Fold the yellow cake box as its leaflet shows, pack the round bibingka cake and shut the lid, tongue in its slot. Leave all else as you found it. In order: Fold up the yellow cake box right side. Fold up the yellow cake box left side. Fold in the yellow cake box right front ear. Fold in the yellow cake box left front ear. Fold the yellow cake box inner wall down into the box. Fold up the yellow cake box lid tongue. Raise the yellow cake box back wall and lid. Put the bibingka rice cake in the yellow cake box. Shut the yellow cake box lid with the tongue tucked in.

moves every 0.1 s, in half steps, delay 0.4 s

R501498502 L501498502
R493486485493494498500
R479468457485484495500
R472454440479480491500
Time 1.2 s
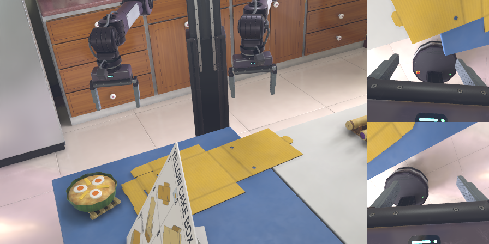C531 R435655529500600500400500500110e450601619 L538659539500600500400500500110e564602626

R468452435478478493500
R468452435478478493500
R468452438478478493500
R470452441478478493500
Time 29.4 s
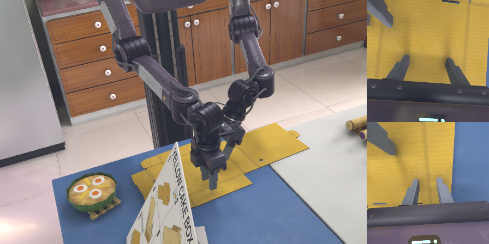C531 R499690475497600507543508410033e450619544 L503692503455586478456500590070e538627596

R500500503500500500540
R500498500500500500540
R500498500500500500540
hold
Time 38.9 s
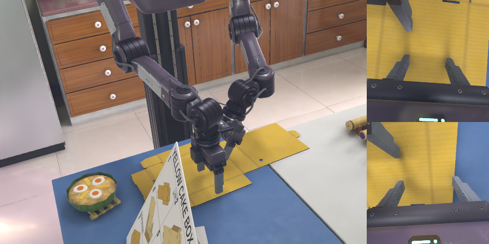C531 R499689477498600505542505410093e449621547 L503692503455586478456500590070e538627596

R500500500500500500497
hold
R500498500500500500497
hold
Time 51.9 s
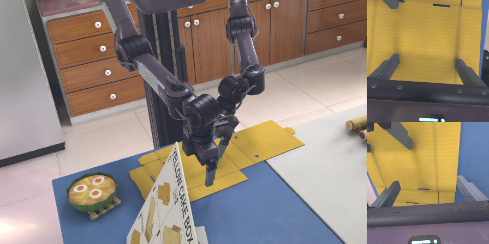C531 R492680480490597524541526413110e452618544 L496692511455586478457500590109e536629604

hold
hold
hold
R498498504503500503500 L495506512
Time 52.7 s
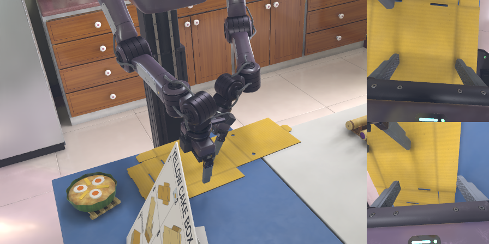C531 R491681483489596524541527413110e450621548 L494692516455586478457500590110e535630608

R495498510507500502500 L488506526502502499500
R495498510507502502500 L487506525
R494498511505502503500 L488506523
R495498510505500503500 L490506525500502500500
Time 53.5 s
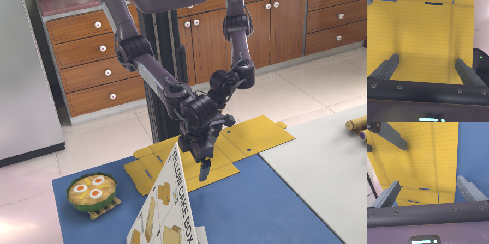C531 R489680487485593533538537415110e452619547 L490692523454586479459500591109e534631615

R495498510505500503500 L488506526
R495496510505500503500 L488506523500502500500
R495498510507502502500 L488506523
R495498510507502502500 L490506525503502500500
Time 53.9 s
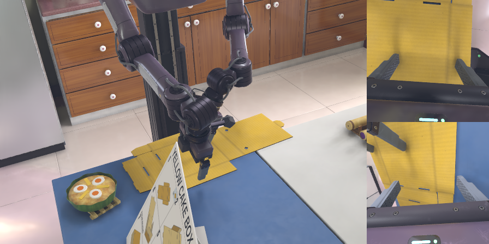C531 R488680489484591538537541416110e452619546 L489692527454586479459500591110e534632619

R494496511505500503500 L490506525
R495496510505500503500 L490506525502502499500
R495498510504500502500 L490506525
R495498507503500500500 L493506517503502500500
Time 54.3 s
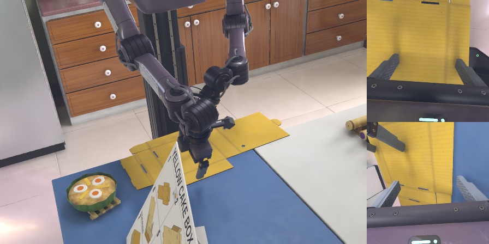C531 R487680491482589543535546419110e453618546 L486692531454586479460501592110e535632622

hold
L498506507
hold
L498504507
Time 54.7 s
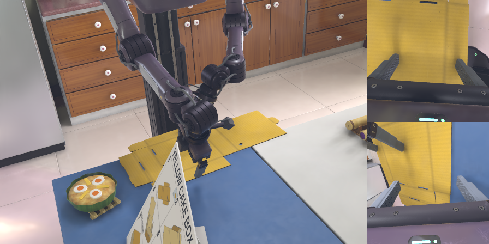C531 R486680492481587546534550420110e453618545 L485692535454587480461501592110e535632626

L498504507499500498500
L498502507495500497500
L500500506492500497500
L498498504489500496500
L498498504488500495500
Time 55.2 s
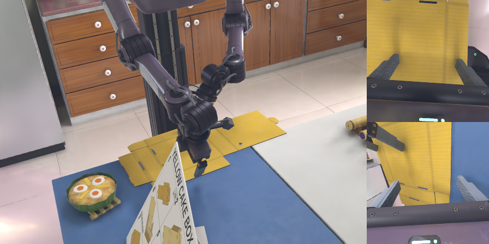C531 R486680492481587546534550421110e453618545 L485692535454587480461501592110e535632626

L498498504488500495500
L500500503486500496500e516496518
L500500503486500496500
L500500503492500497500
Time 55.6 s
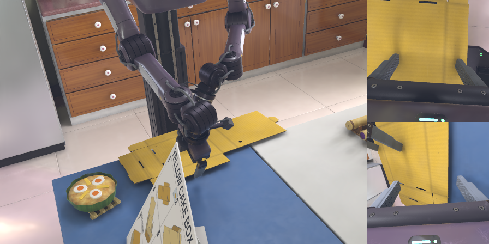C531 R486680492481587546534550421110e453618545 L484692536457586473461509592110e538631629

hold
hold
R499510508
R500520518497498500500
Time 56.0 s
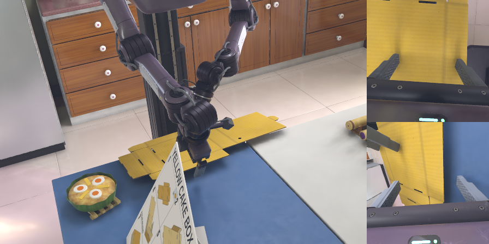C531 R486680492481587546534550421110e453618545 L484692536459585466462519591110e542630634

R498522523494496500500
R499520520493496498500
R496512520
R494506518
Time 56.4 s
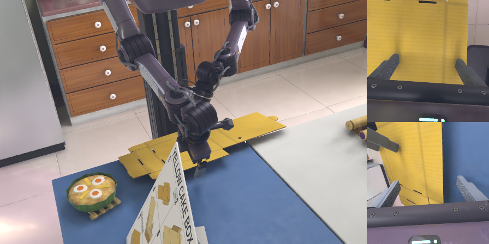C531 R486681494481587546534550421110e453618546 L484692536460585466462519591110e543630634

R493502517
R492502515
R492502518
R493502517
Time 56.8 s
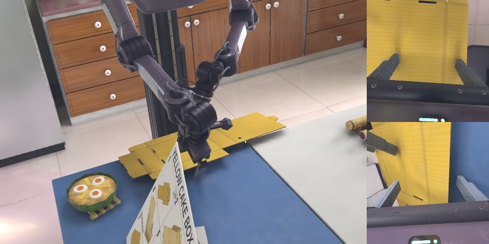C531 R486685498480588543537547420110e451622551 L484692536460585465462519591110e543630634

R495500510
hold
hold
L500500500503500500500
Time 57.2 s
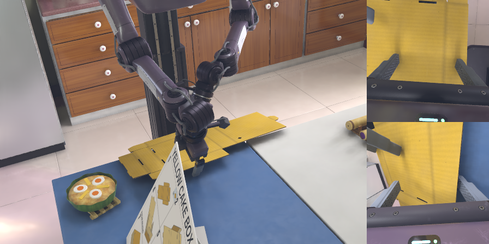C531 R484686501480588543536547420110e450624554 L484692536460585465462519591110e543630634

L500500500507500502500
L500500500508500503500
L500500500508500503500
L500502500511500504500
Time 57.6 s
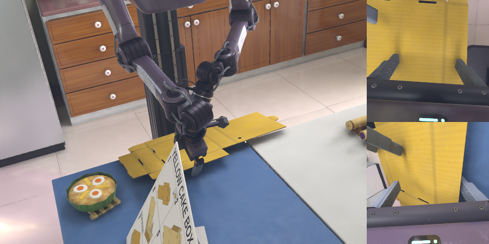C531 R484686502480588543536547420110e450624555 L484692536460585466462519591110e543630634

L500502500511500504500
L500504500511500504500
L500506500511500504500
L500506500511500504500
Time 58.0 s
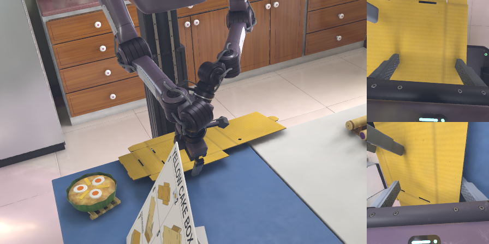C531 R484686501480588543536547420110e450624555 L484692536457586471462512592110e540631632

L500508500511500504500
L500510500511500504500
L500510500513500502500
L500510500514500504500
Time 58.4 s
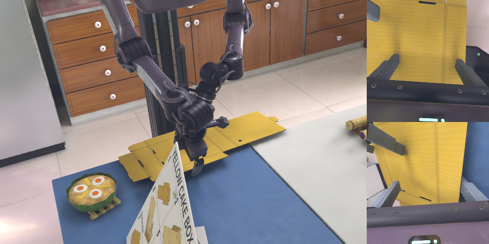C531 R484686502480588543536547420110e450624555 L484692536455586477462505592109e536631629

L500512500512500505500
hold
L498510501
hold
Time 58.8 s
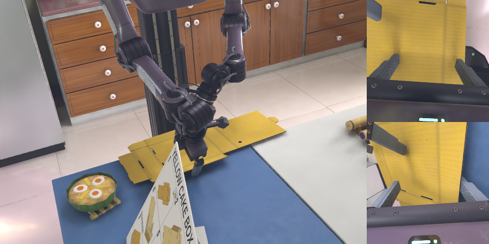C531 R484686502480588543536547420110e450624555 L484691536453587482462498592109e533632625

L498510501506500500500
hold
hold
R498498504493498498500
R498498507486498493500
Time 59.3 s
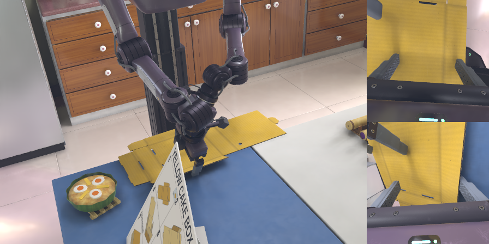C531 R484686501480588543536547420110e450624555 L484692536452586484462495592109e532632623

R496496511484500490500
R495494512482500492500
R493496514483500493500
R495498515483500493500
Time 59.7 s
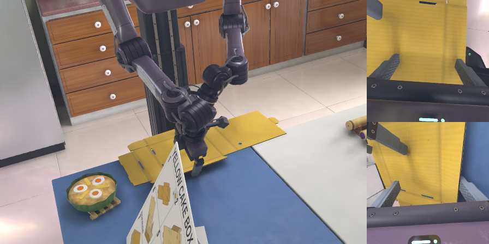C531 R484686501480588542536547419110e449625556 L484692535452586485462495592109e531632623

R493498517482498492500
R493500517484498490500
R493502517485500492500
R493502517483500493500
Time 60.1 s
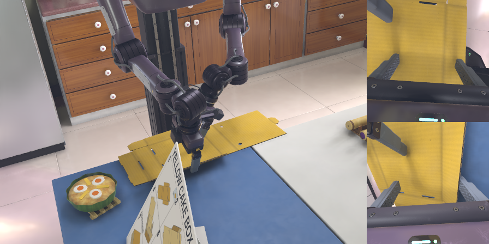C531 R483685503486595529539532414110e445628565 L484692535452586485462495592109e531632623

R492504518483500493500
R493506517486498493500
R493506517486498493500
R493508517488500495500
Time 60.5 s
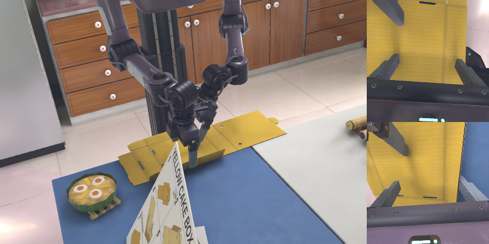C531 R482685505492598517541519411110e438631573 L484692535452586485462495592109e531632623

R493504517493500498500
R495500515
R495498512
R493498514
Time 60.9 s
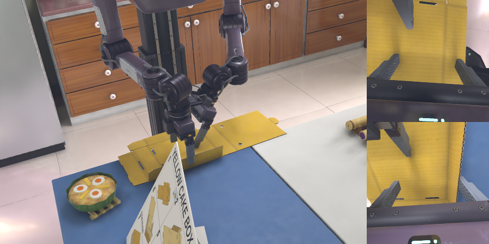C531 R480686508498600503542504409110e431632580 L484692535452586485462495592109e531632623

R493498517
R495498515
R496498511
hold
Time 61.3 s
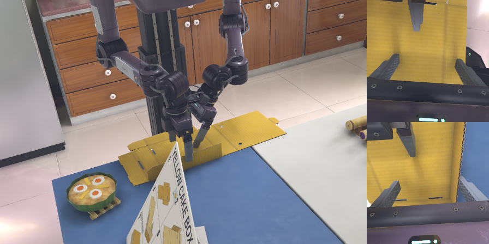C531 R480686511499600500541500409110e427632583 L484692535452586485462495592109e531632623

hold
R500500497
R505500490
R508500485502500499500
